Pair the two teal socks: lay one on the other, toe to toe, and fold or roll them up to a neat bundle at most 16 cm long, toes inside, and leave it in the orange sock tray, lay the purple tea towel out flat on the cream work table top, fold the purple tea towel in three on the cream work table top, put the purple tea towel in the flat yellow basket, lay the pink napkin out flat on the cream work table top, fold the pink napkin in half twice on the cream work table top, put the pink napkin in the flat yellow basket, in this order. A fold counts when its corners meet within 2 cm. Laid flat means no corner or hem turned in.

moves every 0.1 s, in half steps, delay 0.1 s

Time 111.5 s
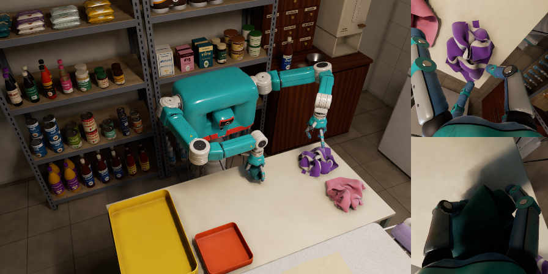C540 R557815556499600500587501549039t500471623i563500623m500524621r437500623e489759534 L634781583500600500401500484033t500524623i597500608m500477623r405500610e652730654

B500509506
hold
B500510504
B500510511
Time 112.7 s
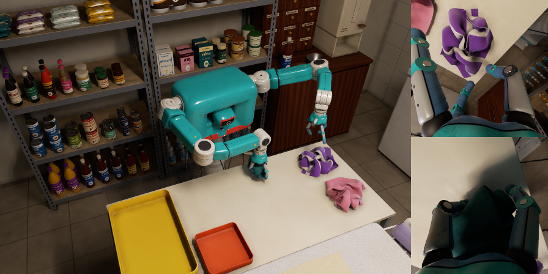C540 R561815559499600500585501553039t500471623i563500623m500524621r437500623e494759533 L636781590500600500402500478033t500524623i597500608m500477623r405500610e650730661

R487494491
R474492480498502499500
R459488467498504499500
R448486457498504499500
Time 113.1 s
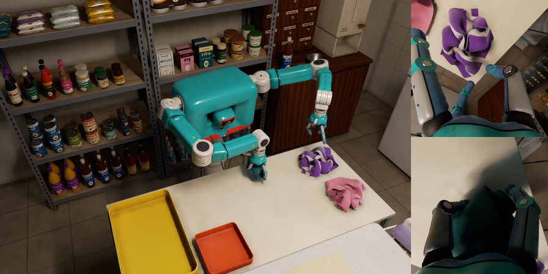C540 R559815556499600500585501553039t500472623i563500623m500524621r437500623e491759531 L636781590500600500402500478033t500524623i597500608m500477623r405500610e650730661

R446486452498504499500
R447484450498504499500
R446484447498506499500
R445484445
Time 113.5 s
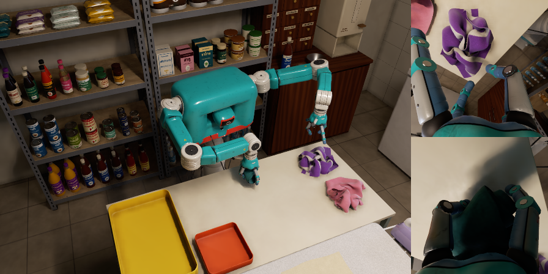C540 R546812544500600498587501550039t500472623i563500623m500524621r437500623e475757523 L636781590500600500402500478033t500524623i597500608m500477623r405500610e650730661

R451486443500504500500
R455488443498506499500
R455490443497506501500
R454488445497506501500
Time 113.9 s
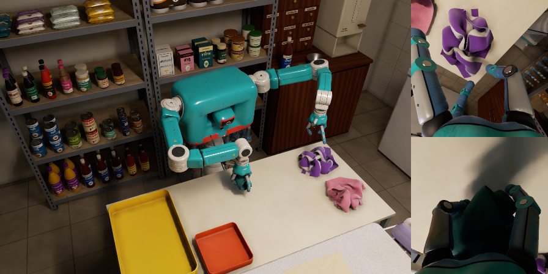C540 R537810533501600498588500547039t500472623i563500623m500524621r437500623e465756520 L636781590500600500402500478033t500524623i597500608m500477623r405500610e650730661

R458486447498506499500
R461486446498504499500
R464488443498504499500e459484497
R466490444496504498500
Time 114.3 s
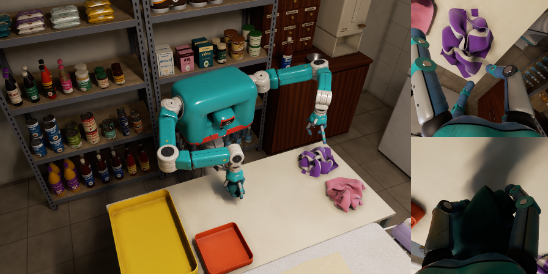C540 R526808519501600496590501543039t500472623i563500623m500524621r437500623e452753519 L636781590500600500402500478033t500524623i597500608m500477623r405500610e650730661

R468490445496504498500
R467492447498506499500
R468490445496504498500
R469490443496502498500
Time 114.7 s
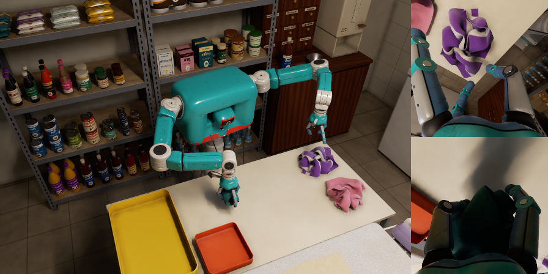C540 R520807509502600495592500540039t500472623i563500623m500524621r437500623e447752519 L636781590500600500402500478033t500524623i597500608m500477623r405500610e650730661

R472490440495502497500
R475490440494502499500
R478492439494502499500
R479492437495502497500
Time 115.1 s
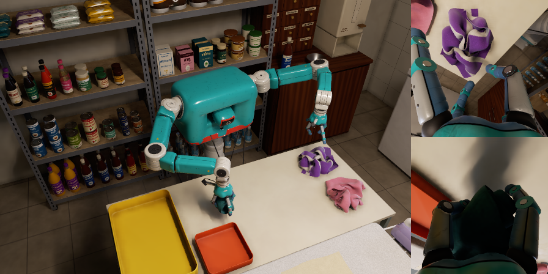C540 R514806495503600491592500538039t500472623i563500623m500524621r437500623e442751519 L636781590500600500402500478033t500524623i597500608m500477623r405500610e650730661

R481492436495502497500
R483492437495502497500
R489492440494502499500
R491494443494502499500
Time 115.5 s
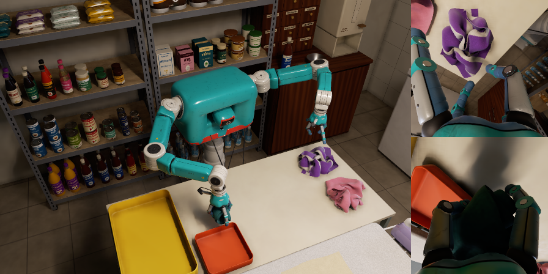C540 R510805481505599488593500537039t500472623i563500623m500524621r437500623e442751519 L636781590500600500402500478033t500524623i597500608m500477623r405500610e650730661

R494494456
R493494469496500498500
R497494485
R497494496
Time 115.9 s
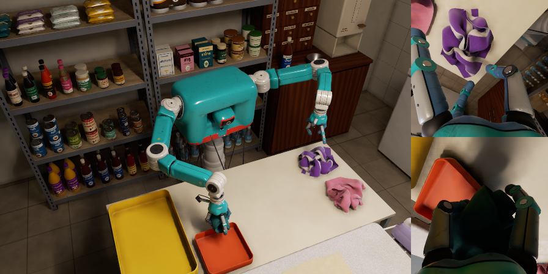C540 R508805471506599485593500536039t500472623i563500623m500524621r437500623e445751519 L636781590500600500402500478033t500524623i597500608m500477623r405500610e650730661

hold
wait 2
R502496488
R505496473
R509498462498500499500
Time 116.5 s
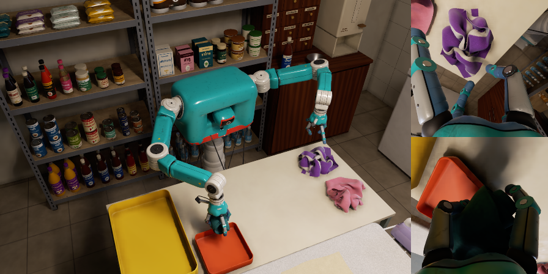C540 R508804469506599484593500536039t500472623i563500623m500524621r437500623e446751519 L636781590500600500402500478033t500524623i597500608m500477623r405500610e650730661

R511498454496500498500
R509500453496500498500
R507500456496500498500
R506502463494502499500
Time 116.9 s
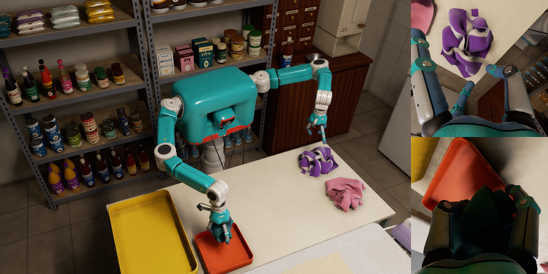C540 R510805459507598483593500536039t500472623i563500623m500524621r437500623e454751519 L636781590500600500402500478033t500524623i597500608m500477623r405500610e650730661

R505506469
R504510475496500498500
R502512483
R500518487
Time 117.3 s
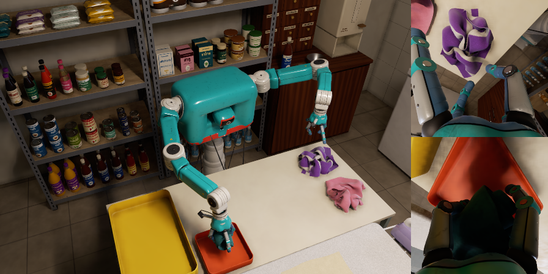C540 R512808451508598480593500536039t500472623i563500623m500524621r437500623e464753520 L636781590500600500402500478033t500524623i597500608m500477623r405500610e650730661

R500524491
R501532494
R499536497
R498532499
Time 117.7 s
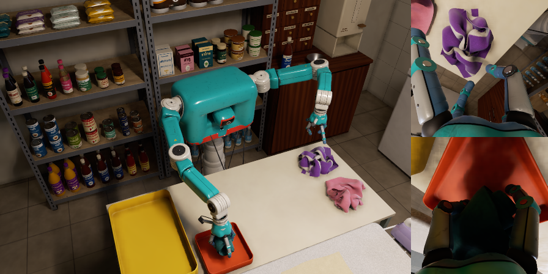C540 R512813449508598480593500536039t500472623i563500623m500524621r437500623e469755521 L636781590500600500402500478033t500524623i597500608m500477623r405500610e650730661

R497522501
R499508502
hold
hold
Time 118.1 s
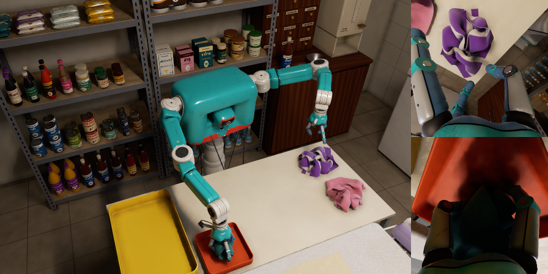C540 R512819449508598480593500536039t500472623i563500623m500524621r437500623e471758522 L636781590500600500402500478033t500524623i597500608m500477623r405500610e650730661

hold
Rt500488500m500508501
Rt500484502m500510503
Rt500484501m500510502
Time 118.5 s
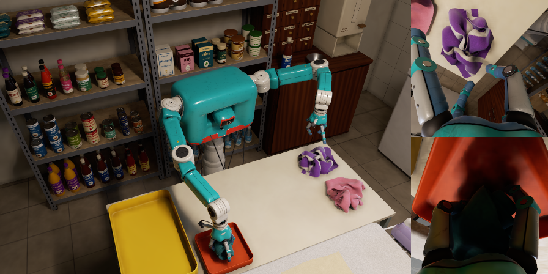C540 R512818449508598480593500536048t500465623i563500623m500527622r437500623e471758522 L636781590500600500402500478033t500524623i597500608m500477623r405500610e650730661

Rt500484500m500510502
Rt500484498m500510501
Rt500487499m500510501
Rt500492499m500510500
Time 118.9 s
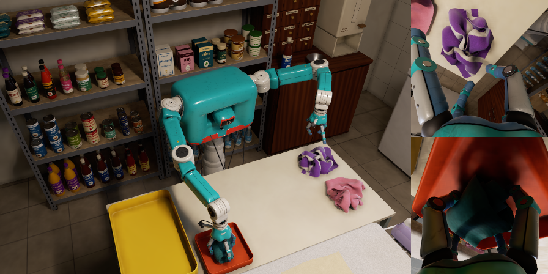C540 R512818449508598480593500536077t500447624i563500623m500538624r437500623e471758522 L636781590500600500402500478033t500524623i597500608m500477623r405500610e650730661

R499498502t500495500m500510500
Rm500510500
Rt500499500m500510499
Rt500501500m500510499
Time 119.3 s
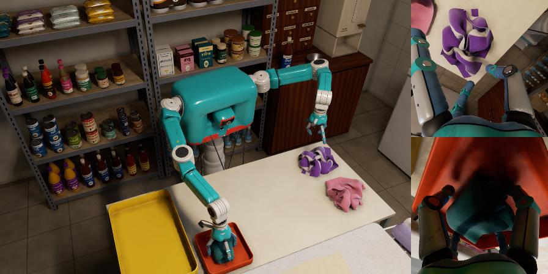C540 R512818449508598480593500536098t500438623i563500623m500550625r437500623e471758522 L636781590500600500402500478033t500524623i597500608m500477623r405500610e650730661

Rm500509499
hold
Rm500503499
hold
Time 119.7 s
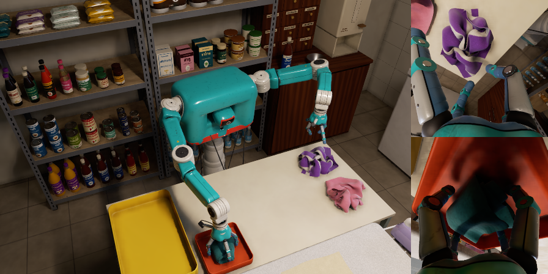C540 R512819449508598480593500536108t500439623i563500623m500560624r437500623e471758522 L636781590500600500402500478033t500524623i597500608m500477623r405500610e650730661

hold
hold
hold
R499484502
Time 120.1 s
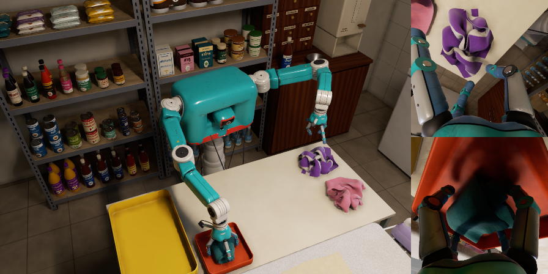C540 R512819449508598480593500536109t500439623i563500623m500561623r437500623e471758522 L636781590500600500402500478033t500524623i597500608m500477623r405500610e650730661

R498472504
R495460506
R494454511
R496450512e467472490
